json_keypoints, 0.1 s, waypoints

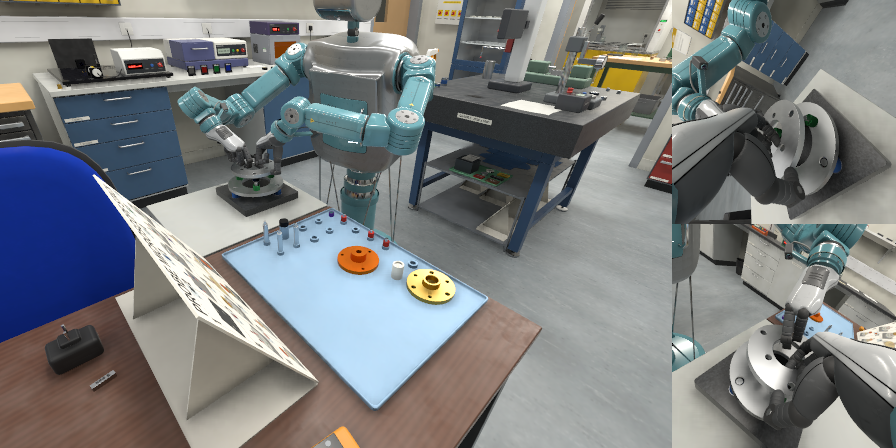R 527 -122 92, -26 1 -97, 8 100 -1, 20, tips 17 22 107, 17 70 108, 6 45 63. L 521 -26 95, 26 -2 -97, 7 100 0, 22, tips 16 -21 107, 17 -70 108, 7 -45 63. Base. Camera 1172 682 514, -70 -48 -53, -58 81 3
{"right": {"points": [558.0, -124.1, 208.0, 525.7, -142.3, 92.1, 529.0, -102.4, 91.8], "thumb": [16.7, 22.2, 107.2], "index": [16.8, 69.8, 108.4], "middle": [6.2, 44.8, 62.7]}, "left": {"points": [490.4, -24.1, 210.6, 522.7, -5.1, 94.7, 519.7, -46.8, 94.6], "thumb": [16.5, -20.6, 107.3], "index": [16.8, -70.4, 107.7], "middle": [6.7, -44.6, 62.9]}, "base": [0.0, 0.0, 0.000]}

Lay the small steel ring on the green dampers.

{"right": {"points": [557.9, -124.0, 205.9, 526.4, -134.9, 90.0, 528.4, -109.7, 89.8], "thumb": [17.4, 36.3, 101.8], "index": [19.0, 55.8, 101.5], "middle": [6.2, 44.9, 62.7]}, "left": {"points": [488.4, -22.1, 207.9, 520.9, -12.2, 92.0, 518.8, -38.9, 92.2], "thumb": [17.4, -36.7, 101.6], "index": [18.9, -55.7, 101.1]}, "base": [0.1, 0.1, 0.000]}
